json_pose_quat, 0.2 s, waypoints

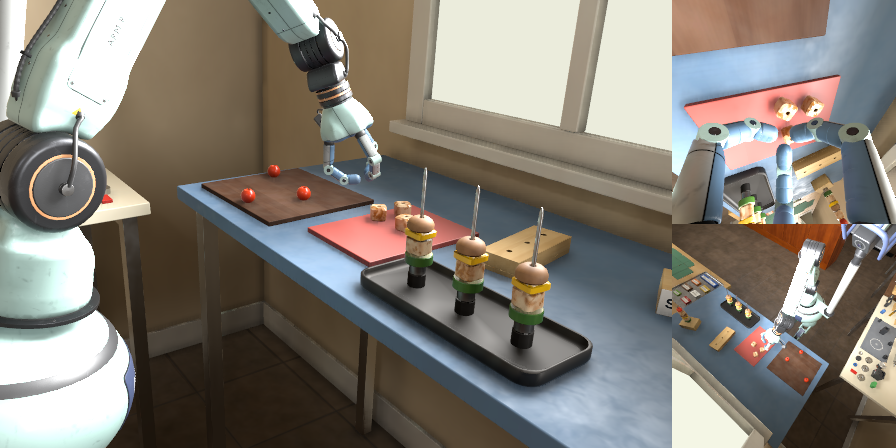R 492 138 86, 34 -17 -92, 84 -39 38, 16, tips 0 -16 133, 14 8 133, -14 8 132. Base. Camera -32 -816 405, 41 84 -35, 90 -43 3
{"arm": {"position": [0.492, 0.138, 0.086], "rotation": [0.167, 0.828, 0.526, 0.099], "gripper": 0.016, "thumb": [0.000, -0.016, 0.133], "index": [0.014, 0.008, 0.133], "middle": [-0.014, 0.008, 0.132]}, "base": [0.000, 0.000, 0.000]}

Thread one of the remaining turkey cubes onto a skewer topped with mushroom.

{"arm": {"position": [0.493, 0.141, 0.086], "rotation": [0.163, 0.830, 0.524, 0.101], "thumb": [0.000, -0.017, 0.132]}}
